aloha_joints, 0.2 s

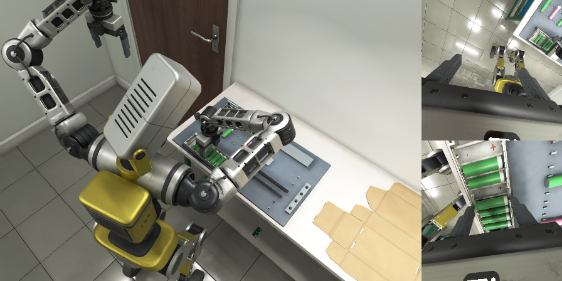R joints 108 25 -120 114 -83 64 9, 367 -78 52, 0 0 -100, 96 -27 0, 70. L joints 163 44 -126 85 -44 115 -145, 343 283 448, 0 0 -100, 0 -100 0, 110. Torso joints 376. Base. Camera -281 -384 1076, 54 25 -80, 44 -90 2
[2.841, 0.771, -2.192, 1.485, -0.767, 2.011, -2.526, 1.00, 1.883, 0.440, -2.090, 1.992, -1.449, 1.112, 0.153, 0.64, 0.376, 0.000, 0.000, 0.000]

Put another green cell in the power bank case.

[2.841, 0.771, -2.192, 1.485, -0.767, 2.011, -2.526, 1.00, 1.883, 0.440, -2.090, 1.992, -1.449, 1.112, 0.160, 0.39, 0.376, 0.000, 0.000, 0.000]
